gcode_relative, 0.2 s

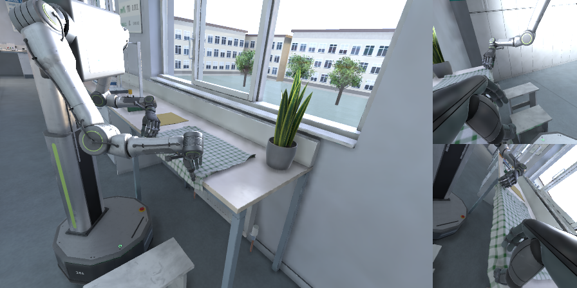R 604 -215 871, 16 16 -97, -37 92 9, 48, tips 18 22 148, 25 89 149, 4 88 149, -15 89 145, -33 92 130. L 239 152 875, -16 -49 -86, -68 68 -26, 48, tips 18 -23 148, 25 -89 149, 5 -89 149, -15 -90 145, -33 -91 130. Camera 738 -1000 1380, -4 91 -41, 99 8 9

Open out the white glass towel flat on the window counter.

T1 G91 G1 X0.0 Y0.0 Z0.0 A0.0 B0.0 C0.0 S48.2
